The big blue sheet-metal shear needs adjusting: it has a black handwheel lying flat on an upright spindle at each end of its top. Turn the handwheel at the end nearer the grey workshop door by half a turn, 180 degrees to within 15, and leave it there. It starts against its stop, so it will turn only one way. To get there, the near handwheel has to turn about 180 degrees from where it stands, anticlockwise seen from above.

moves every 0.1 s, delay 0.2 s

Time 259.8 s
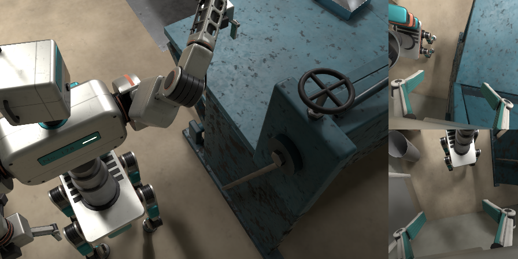C560 R389754304500600500587500550144e310716313 L513754484500600500586500550144e488714408

hold
R500497500 L500498501
R499491501e499489505 L499492501e502494502
R499482502499500499500e498484503 L499483502e502486502
R499472502499501499500e498477503 L499475502e501479503
R497464502499501499500e497471507 L500469501e499475503
R498463502499501499500e497468509 L501469499e499474502
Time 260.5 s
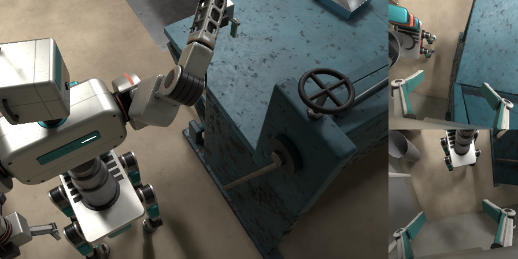C560 R388750304500600499587500550144e309712315 L513750484500600500586500551144e488710409

R498466503499500499500e497469507 L501472498e500476500
R499470503e497472504 L500474499e501477500
R499472502e498473503 L500475499e502476499
R499473500e499473501 L500474498e502476499
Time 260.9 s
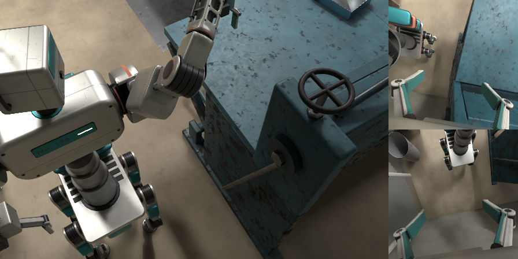C560 R388737305501600498587500549144e308701317 L513739484500600500586500550144e488701409

R500473499e500473500 L501474499e502476499
R501477499e500476497 L501476499e504477499
R501483499e499480495 L500482500e505481498
L500490500e504489499
